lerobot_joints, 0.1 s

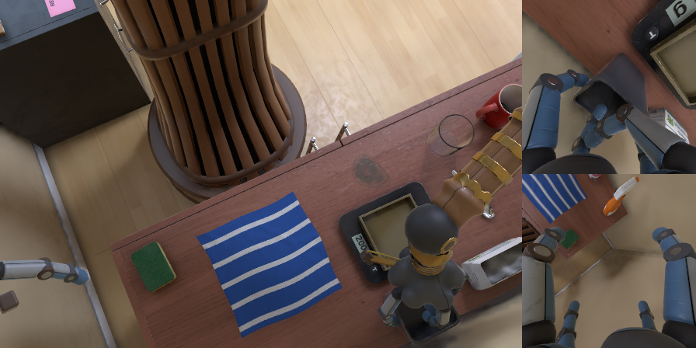R joints 99 75 -69 137 84 -96 112, 485 -485 399, 37 4 -93, 17 -98 3, 195, tips 0 -110 179, 109 0 179, 0 109 179, -109 0 179. L joints 39 81 -114 103 43 -61 82, 765 140 96, 49 -1 -87, -87 1 -49, 0, tips 0 -35 122, 63 0 180, 0 -20 179, -63 0 180. Torso joints 459. Camera 591 -147 1096, -21 10 -97, 42 91 1
{"right_j1.pos": 99.0, "right_j2.pos": 74.7, "right_j3.pos": -68.9, "right_j4.pos": 136.5, "right_j5.pos": 83.7, "right_j6.pos": -96.2, "right_j7.pos": 112.3, "right_grip.pos": 100, "right_thumb_x.pos": 0.0, "right_thumb_y.pos": -109.6, "right_thumb_z.pos": 178.9, "right_index_x.pos": 109.4, "right_index_y.pos": -0.1, "right_index_z.pos": 179.0, "right_middle_x.pos": 0.0, "right_middle_y.pos": 109.4, "right_middle_z.pos": 179.0, "right_ring_x.pos": -109.4, "right_ring_y.pos": -0.1, "right_ring_z.pos": 179.0, "left_j1.pos": 38.6, "left_j2.pos": 81.0, "left_j3.pos": -113.9, "left_j4.pos": 102.9, "left_j5.pos": 43.2, "left_j6.pos": -61.2, "left_j7.pos": 82.2, "left_grip.pos": 0, "left_thumb_x.pos": 0.0, "left_thumb_y.pos": -34.8, "left_thumb_z.pos": 122.4, "left_index_x.pos": 62.9, "left_index_y.pos": 0.2, "left_index_z.pos": 180.4, "left_middle_x.pos": 0.0, "left_middle_y.pos": -20.0, "left_middle_z.pos": 178.8, "left_ring_x.pos": -62.5, "left_ring_y.pos": 0.4, "left_ring_z.pos": 180.4, "t1.pos": 459.0}

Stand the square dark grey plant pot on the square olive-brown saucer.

{"right_j1.pos": 99.1, "right_j2.pos": 74.6, "right_j3.pos": -68.8, "right_j4.pos": 136.6, "right_j5.pos": 83.8, "right_j6.pos": -96.2, "right_j7.pos": 112.3, "right_grip.pos": 100, "right_thumb_x.pos": 0.0, "right_thumb_y.pos": -109.6, "right_thumb_z.pos": 178.9, "right_index_x.pos": 109.3, "right_index_y.pos": -0.1, "right_index_z.pos": 179.0, "right_middle_x.pos": 0.0, "right_middle_y.pos": 109.3, "right_middle_z.pos": 179.0, "right_ring_x.pos": -109.3, "right_ring_y.pos": -0.1, "right_ring_z.pos": 179.0, "left_j1.pos": 39.5, "left_j2.pos": 83.2, "left_j3.pos": -112.8, "left_j4.pos": 105.6, "left_j5.pos": 44.9, "left_j6.pos": -62.5, "left_j7.pos": 82.4, "left_grip.pos": 0, "left_thumb_x.pos": 0.0, "left_thumb_y.pos": -34.8, "left_thumb_z.pos": 122.5, "left_index_x.pos": 50.6, "left_index_y.pos": 0.0, "left_index_z.pos": 178.5, "left_middle_x.pos": 0.0, "left_middle_y.pos": -19.7, "left_middle_z.pos": 178.6, "left_ring_x.pos": -50.3, "left_ring_y.pos": 0.2, "left_ring_z.pos": 178.6, "t1.pos": 459.0}
